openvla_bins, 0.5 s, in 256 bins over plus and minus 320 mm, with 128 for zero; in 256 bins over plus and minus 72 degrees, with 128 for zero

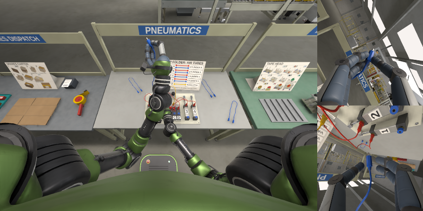R -16 18 841, -56 -34 76, -55 83 -3, 26, tips 0 -22 146, 12 21 147, -12 21 146. L -28 -247 437, -32 -91 27, 52 -41 -75, 2, tips 0 10 144, 12 -11 147, -12 -8 146. Base. Head 0 60. Camera 937, 0 -50 -87

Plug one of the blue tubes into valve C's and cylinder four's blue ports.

128 128 128 128 128 128 50 128 129 128 128 127 128 128 127 128 128 128 128 128 128 128 0 128 128 128 128 128 128 128 128 128 128 128 128 128 128
